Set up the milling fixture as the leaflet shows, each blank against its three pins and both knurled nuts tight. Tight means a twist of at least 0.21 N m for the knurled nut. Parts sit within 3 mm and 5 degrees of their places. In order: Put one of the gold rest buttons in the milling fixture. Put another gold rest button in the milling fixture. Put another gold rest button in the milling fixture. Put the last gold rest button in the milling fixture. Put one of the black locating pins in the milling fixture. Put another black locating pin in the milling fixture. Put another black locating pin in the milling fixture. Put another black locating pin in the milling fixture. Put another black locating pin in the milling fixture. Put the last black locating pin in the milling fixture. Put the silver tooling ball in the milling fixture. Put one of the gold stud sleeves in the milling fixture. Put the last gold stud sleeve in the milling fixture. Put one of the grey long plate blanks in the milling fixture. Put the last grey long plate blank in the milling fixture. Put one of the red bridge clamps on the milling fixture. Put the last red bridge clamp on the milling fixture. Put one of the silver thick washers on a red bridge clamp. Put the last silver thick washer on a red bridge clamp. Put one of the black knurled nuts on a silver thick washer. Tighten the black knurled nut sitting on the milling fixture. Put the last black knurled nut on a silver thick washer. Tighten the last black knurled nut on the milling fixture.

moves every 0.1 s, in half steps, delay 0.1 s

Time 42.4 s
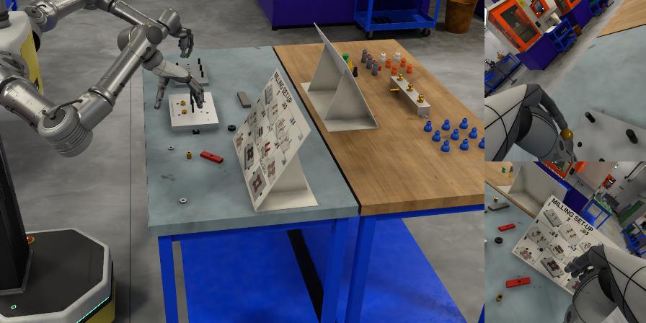C532 R451690634500600500599500517104t509490633i525612635m507613635r489613631e390670557 L439735848502600505464505407006t517465622i519433624m507452570r489455562e340665836

L499360494e495442497
L499356488500504502500e499448494
L502354481500506502500e504448491
L505358468500506502500
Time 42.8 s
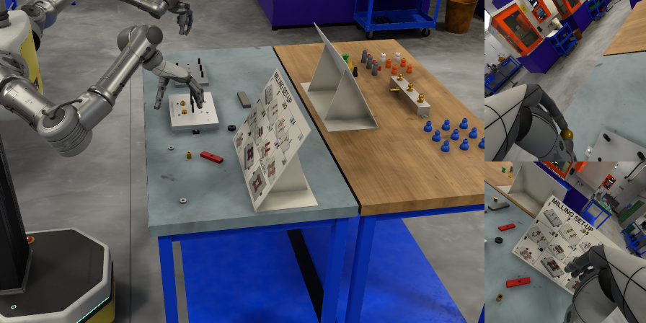C532 R451690634500600500599500517104t509490633i525612635m507613635r489613631e390670557 L439707847502600505462506408006t517465622i519433624m507452570r489455562e338653836

L507362455500506500500
L511372436498508500500
L514386414498508500500
L519406394500508502500e558466467
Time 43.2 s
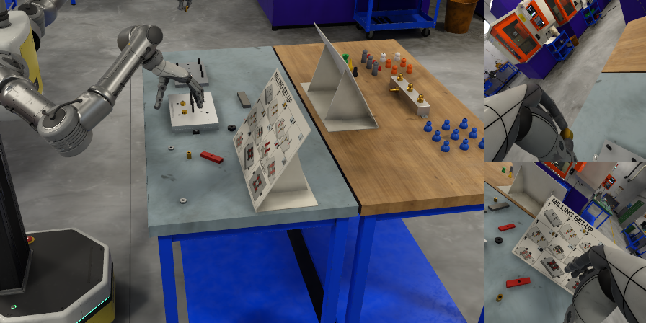C532 R451690634500600500599500517104t509490633i525612635m507613635r489613631e390670557 L441679836503600504457505410006t517465622i519433624m507452570r489455562e343645832

L522426379500506502500e565468462
L523444367500508500500e573472455
L524460362500508500500e570468450
L525474358500508500500e564448441
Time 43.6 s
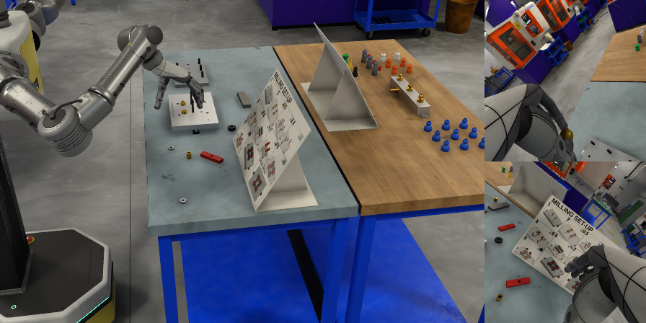C532 R451690634500600500599500517104t509490633i525612635m507613635r489613631e390670557 L446665811503600505452506412006t517465622i519433624m507452570r489455562e355638824

L524486356499508502500e560438434
L524494356498510500500e561446429
L525502358500510500500e560452424
L524516362500508500500e563468421
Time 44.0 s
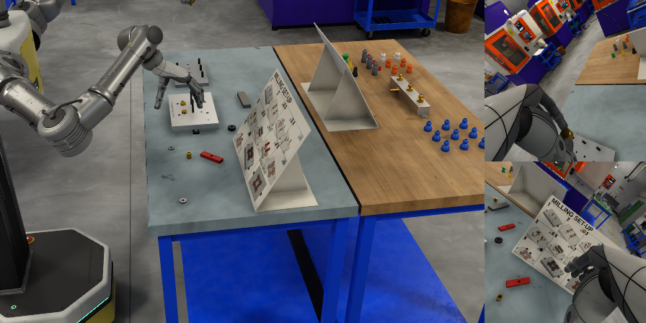C532 R451690634500600500599500517104t509490633i525612635m507613635r489613631e390670557 L452663781503600505447505415006t517465622i519433624m507452570r489455562e367626810

L522526365498508500500e561474419
L522542369498508500500e560484417
L519556376498508499500e561502421
L517578391498508499500e561528431
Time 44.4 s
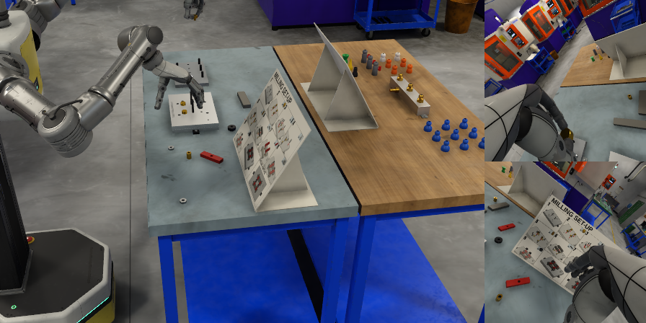C532 R451690634500600500599500517104t509490633i525612635m507613635r489613631e390670557 L457670752502600505442505418006t517465622i519433624m507452570r489455562e380622793

L515598408498508499500e560548442
L512618429500508500500e553562456
L508630451500508500500e546570468
L503638470498506499500e537578483
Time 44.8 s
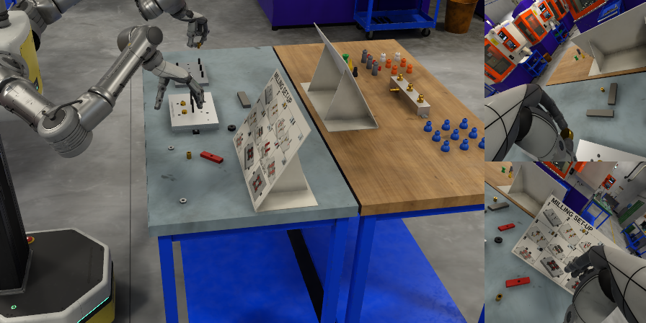C532 R451690634500600500599500517104t509490633i525612635m507613635r489613631e390670557 L460692734503600505438506422006t517465622i519433624m507452570r489455562e391633783

L500640482498506499500e531582490
L498640492e527582491
L497634497500504498500
L496618501
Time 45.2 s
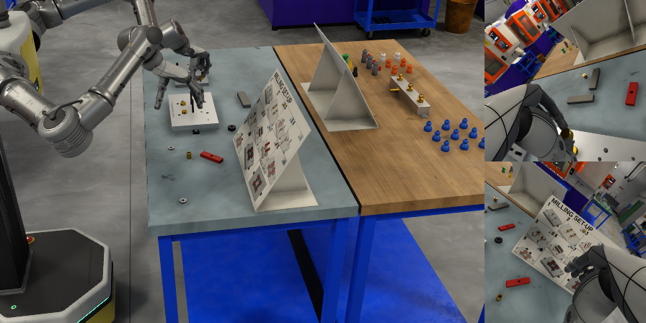C532 R451690634500600500599500517104t509490633i525612635m507613635r489613631e390670557 L461721730503600504436505424006t517465622i519433624m507452570r489455562e397649780

L497598503e511582502
L497572505e506562501
L497554505
L497528503
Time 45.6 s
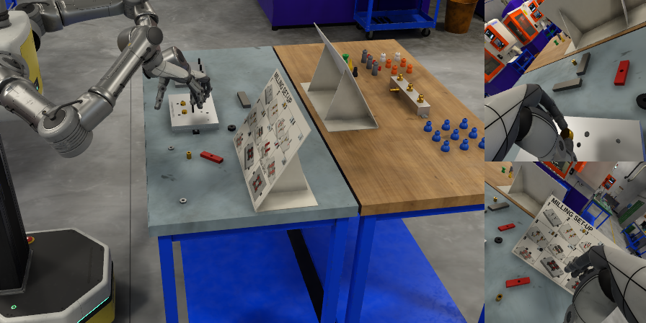C532 R451690634500600500599500517104t509490633i525612635m507613635r489613631e390670557 L461740730503600504435505424006t517465622i519433624m507452570r489455562e398662780

hold
hold
hold
hold
L499498502
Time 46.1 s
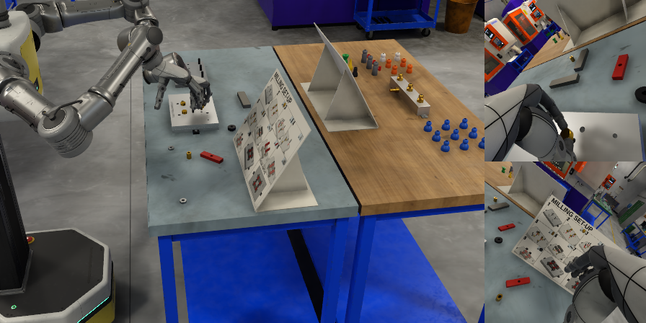C532 R451690634500600500599500517104t509490633i525612635m507613635r489613631e390670557 L461743730504600504435505424006t517465622i519433624m507452570r489455562e398663780

hold
L497498503
L497498503
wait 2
L499504502
L497510503
L497510503
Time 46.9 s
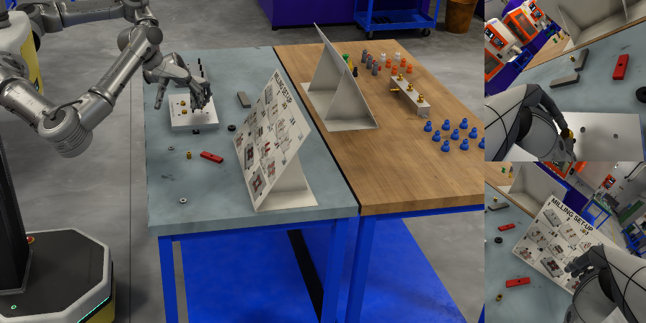C532 R451690634500600500599500517104t509490633i525612635m507613635r489613631e390670557 L461744730504600504435505424006t517465622i519433624m507452570r489455562e398664780

L497508503
L498508500
L498508500
hold
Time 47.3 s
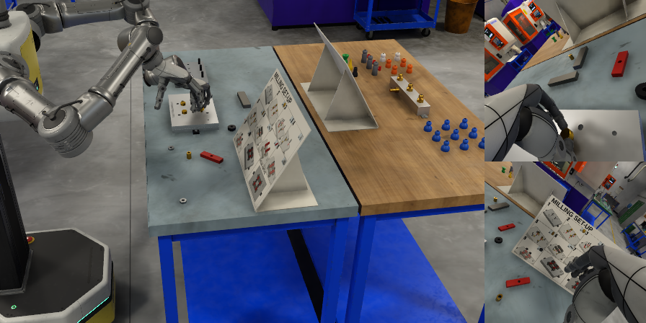C532 R451690634500600500599500517104t509490633i525612635m507613635r489613631e390670557 L461746730504600504435506424006t517465622i519433624m507452570r489455562e398665780

L497500503
hold
hold
L499502502t500497499i501504498r500499500
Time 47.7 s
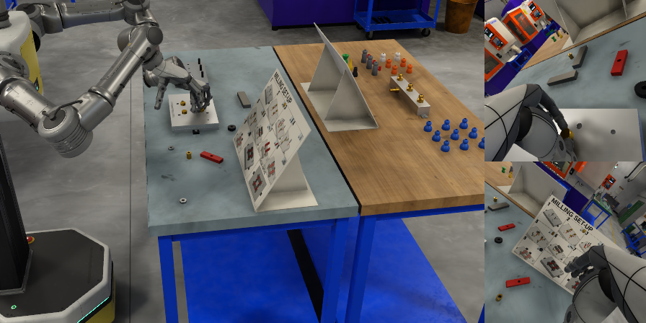C532 R451690634500600500599500517104t509490633i525612635m507613635r489613631e390670557 L461746730504600504435506424006t517465622i519433624m507452570r489455562e398665780

L498506500t500499500i500501500r500499500
Lt500501500i500499500r500501500
L499496502r500501500
L497476503t500501500i500499500
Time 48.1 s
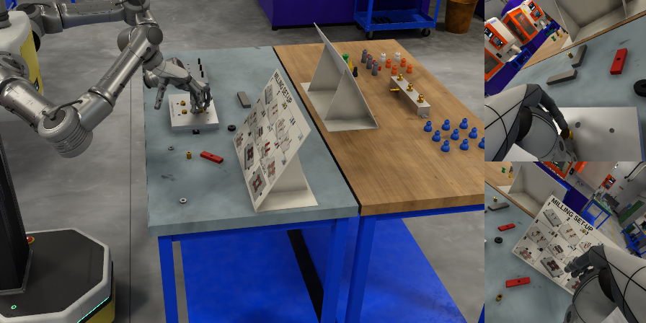C532 R451690634500600500599500517104t509490633i525612635m507613635r489613631e390670557 L461747730504600504435505424008t517466622i519432624m507452570r489455562e398666780

L497452503t500501500i500499500
L498424500t500503500i500497500e495452505
L498402500t499505500i499495500m500501503r500500503e494438501
L496378501m500501506r500501506e489426505
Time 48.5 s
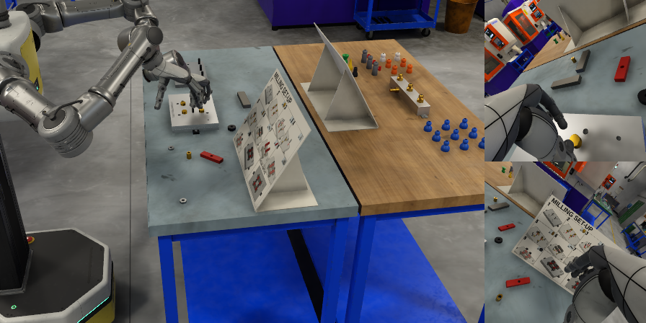C532 R451690634500600500599500517104t509490633i525612635m507613635r489613631e390670557 L461736730504600504435506424011t517468622i519430624m507452570r489455562e397657782

L495364503m500500507r500501506e483422508
L495356505m499500506r500501505e481424507
L493356506t500501500m499500504r500500503e478424503
L488356509m500500503r500500502e474422502
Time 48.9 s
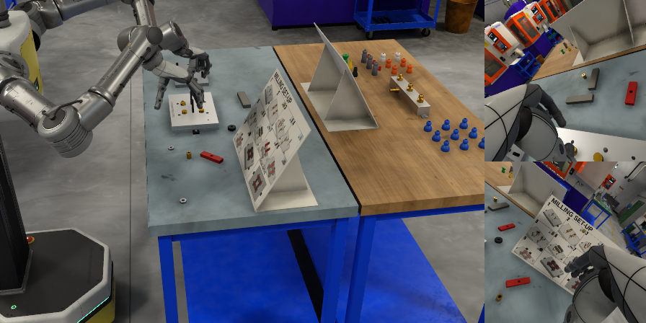C532 R451690634500600500599500517104t509490633i525612635m507613635r489613631e390670557 L460708731504600504435506424015t516472622i518427624m507453578r490457569e393640784

L482356513e470426505
L474360521e464430513
L465366533e455428519
L451378553e436418532
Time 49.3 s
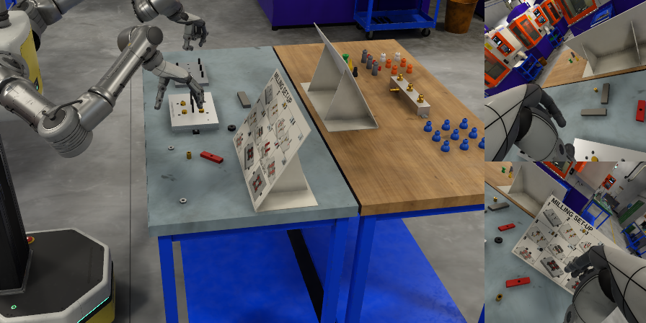C532 R451690634500600500599500517104t509490633i525612635m507613635r489613631e390670557 L457679734504600504435506424016t516472622i518427624m507453580r490456571e384624787

L437392571e423430548
L427418590e418458569
L427442606e415484583
L433468623e413502589
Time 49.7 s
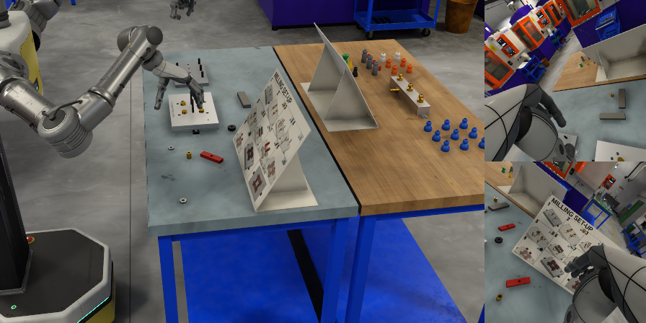C532 R451690634500600500599500517104t509490633i525612635m507613635r489613631e390670557 L444659749505600504435506425016t516472622i518427624m507453580r490456571e366613801

L442488632e413518589
L453508635e416532584
L465526634e420542575
L481554626500500502500e433548564
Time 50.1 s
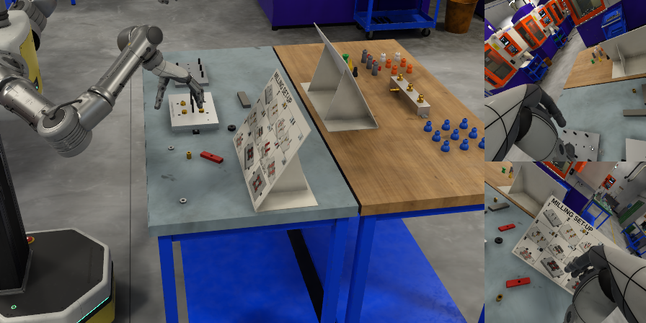C532 R451690634500600500599500517104t509490633i525612635m507613635r489613631e390670557 L433657776504600504435506425016t516472622i518427624m507453580r490456571e347619820

L493578613e449554554
L501604588e471560542
L505622563
L508634539
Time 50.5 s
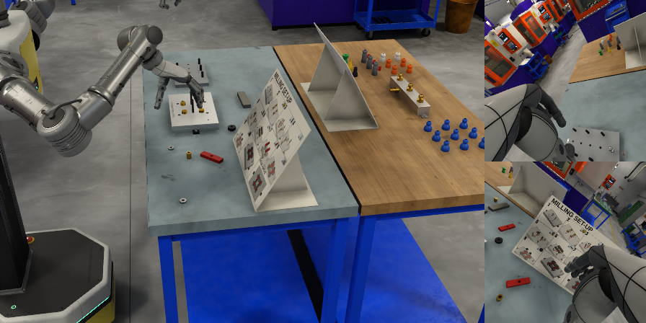C532 R451690634500600500599500517104t509490633i525612635m507613635r489613631e390670557 L432675797503600504434505425016t516472622i518427624m507453580r490456571e339631829

L506638523
L501640512e519552510
L499642506e524554506
L499642502e530560505
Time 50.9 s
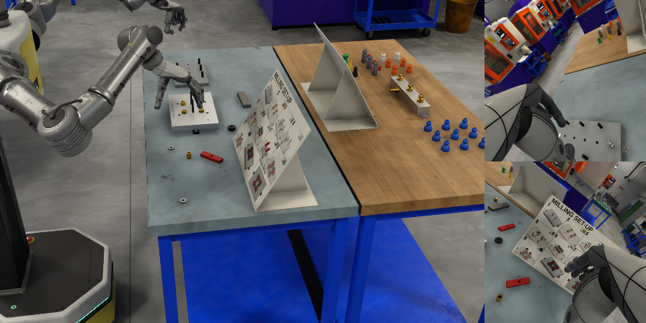C532 R451690634500600500599500517104t509490633i525612635m507613635r489613631e390670557 L433704803503600504435505424016t516472622i518427624m507453580r490456571e342642832

L500642498e532564505
L500626498e531558501
L499606496
L497582497
